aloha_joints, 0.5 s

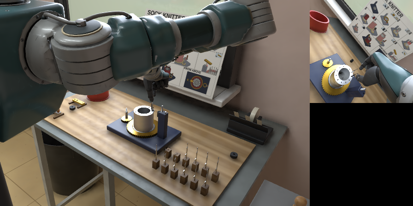R joints 101 38 -126 119 -148 57 -83, 525 -58 178, 11 -1 -99, 97 20 11, 8, tips 15 31 124, 15 63 126, 7 44 69, -10 41 61, -21 40 56. Torso joints 811. Base. Camera -275 -455 636, 79 38 -48, 45 -89 4
[1.756, 0.658, -2.193, 2.080, -2.588, 0.990, -1.452, 0.08, 0.015, 0.031, 0.124, 0.015, 0.063, 0.126, 0.007, 0.044, 0.069, -0.010, 0.041, 0.061, -0.021, 0.040, 0.056, 0.811, 0.000, 0.000, 0.000]

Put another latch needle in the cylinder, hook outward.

[1.809, 0.663, -2.165, 2.165, -2.483, 1.228, -1.278, 0.05, 0.015, 0.033, 0.124, 0.015, 0.062, 0.126, 0.006, 0.043, 0.074, -0.010, 0.040, 0.066, -0.021, 0.039, 0.060, 0.811, 0.000, 0.000, 0.000]
